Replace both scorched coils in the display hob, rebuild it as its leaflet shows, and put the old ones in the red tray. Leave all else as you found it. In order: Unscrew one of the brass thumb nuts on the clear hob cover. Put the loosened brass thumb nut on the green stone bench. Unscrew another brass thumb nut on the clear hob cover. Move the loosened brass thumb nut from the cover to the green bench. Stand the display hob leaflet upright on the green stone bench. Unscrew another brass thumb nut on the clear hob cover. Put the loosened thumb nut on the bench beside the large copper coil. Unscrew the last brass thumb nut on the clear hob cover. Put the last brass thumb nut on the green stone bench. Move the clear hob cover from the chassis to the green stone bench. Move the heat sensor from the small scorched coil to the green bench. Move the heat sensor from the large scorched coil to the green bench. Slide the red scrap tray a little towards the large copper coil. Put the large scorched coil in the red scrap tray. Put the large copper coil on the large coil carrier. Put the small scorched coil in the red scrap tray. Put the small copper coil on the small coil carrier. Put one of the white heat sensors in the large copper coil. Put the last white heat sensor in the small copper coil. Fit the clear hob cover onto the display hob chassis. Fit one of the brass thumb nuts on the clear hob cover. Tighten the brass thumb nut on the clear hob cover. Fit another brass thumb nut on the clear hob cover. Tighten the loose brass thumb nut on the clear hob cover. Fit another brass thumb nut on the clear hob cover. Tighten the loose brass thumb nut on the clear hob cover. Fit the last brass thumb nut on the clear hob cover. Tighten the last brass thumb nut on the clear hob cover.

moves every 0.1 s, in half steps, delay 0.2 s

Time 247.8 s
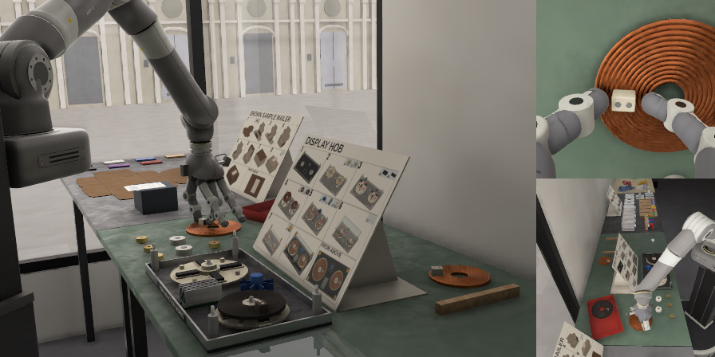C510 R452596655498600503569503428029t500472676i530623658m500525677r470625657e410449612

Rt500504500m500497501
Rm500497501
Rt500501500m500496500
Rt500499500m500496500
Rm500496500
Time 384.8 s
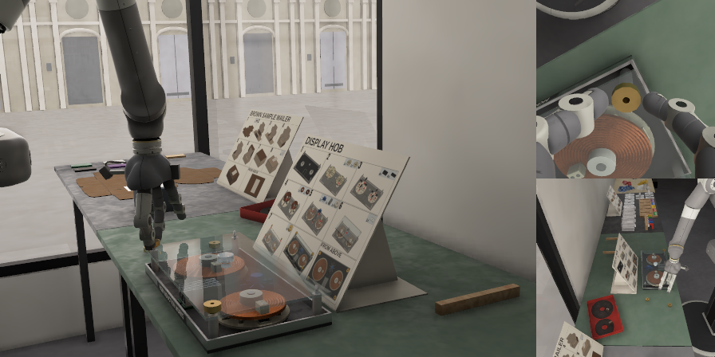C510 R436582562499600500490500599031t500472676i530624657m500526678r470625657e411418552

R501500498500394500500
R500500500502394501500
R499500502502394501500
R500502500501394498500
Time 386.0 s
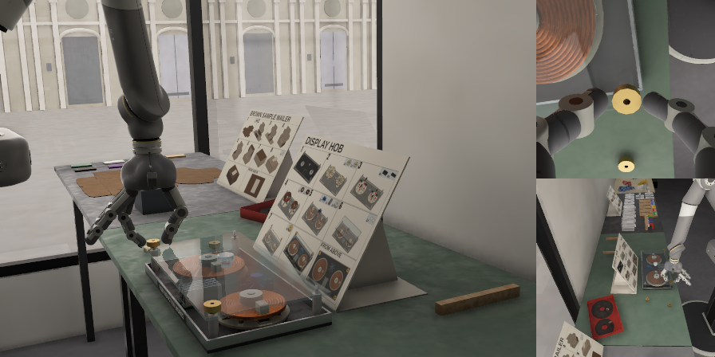C510 R436582563500600500402500479031t500472676i530625657m500526678r470625657e417418541

Rt500501499m500498499
Rt500503498i500498502m500493497r500498502
Rt500507497i500493506m500487495r500494505
R500500500500502500500t500510497i500493506m500483494r500493506
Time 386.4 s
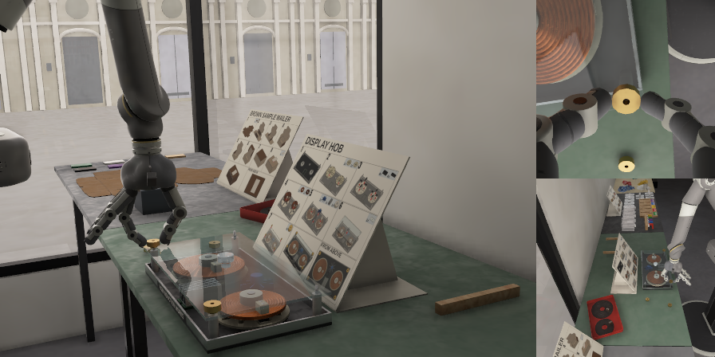C510 R436582563500600500402500480025t500475675i530625657m500524678r470624657e417418541

R500500500500538500500t500509497i500492506r500492506
R502500501500584500500i500492506r500492506
R502500501500604500500i500492506r500492506
R500500500500608500500i500492505r500492505
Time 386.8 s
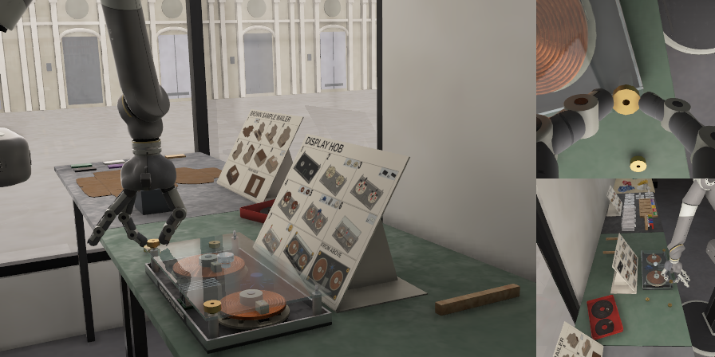C510 R436582563500600500402500521022t500477675i530614666m500522678r470614666e416418543

R500500500500610500500i500492505r500492505e482498527
R502500501499610502500i500492505r500492505
R502500501499608502500i500492505r500492505
R503500499500608500500i500493504
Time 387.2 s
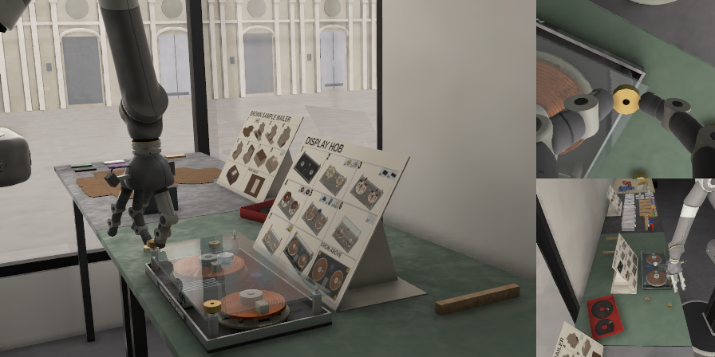C510 R436582563499600500443499582022t500477675i530605671m500522678r470605671e413418549

R500500500498608499500
R500500500498608499500
R502500501500608500500
R503500499500608500500i500498501e481504531
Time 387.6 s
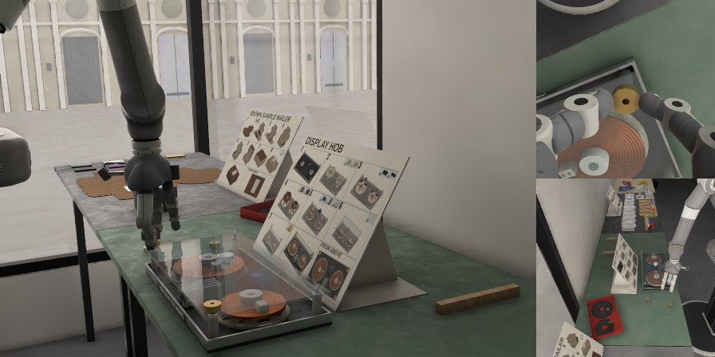C510 R436582563500600500524500597022t500476675i530599675m500522678r470600675e410418554

R503500499500608500500
R500500500500608500500
R500500500500608500500
R500500500500608500500
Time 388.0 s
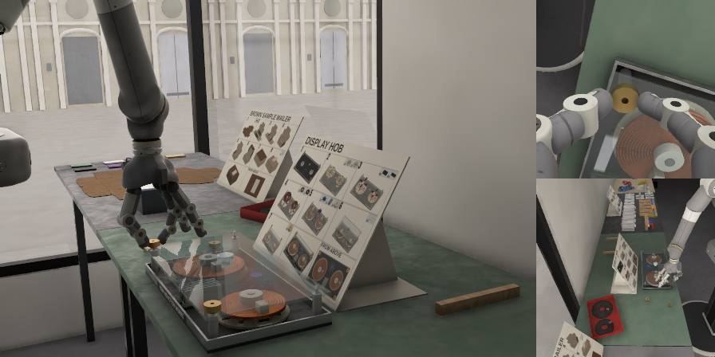C510 R436582563500600500593500536021t500476675i530597676m500521677r470599675e405419561

R499500502500608500500e470514548
R500500500499608502500
R501500503498608499500
R500502500498608499500
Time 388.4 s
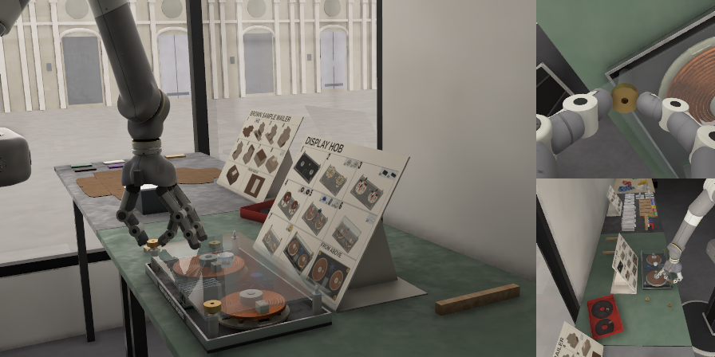C510 R436582563499600500593501463021t500476675i530597676m500520677r470599675e399422570

R500502500500608500500
R500500500500608500500
R500500500498610499500
R500502500498608499500
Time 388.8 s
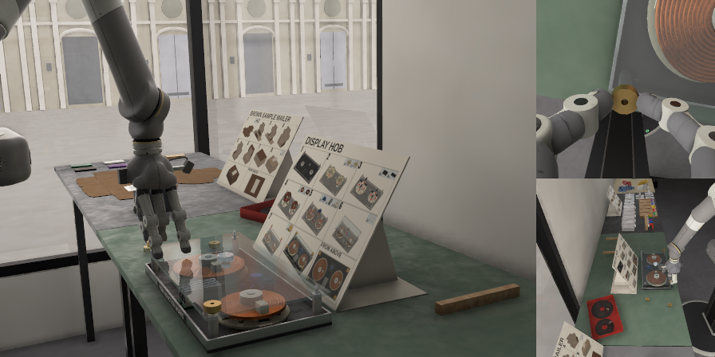C510 R436582563499600501534501406020t500477675i530597676m500520677r470599675e393426579

R500502500498606499500
R502502501499606502500e468534542
R502502501499604502500
R502502501498604499500
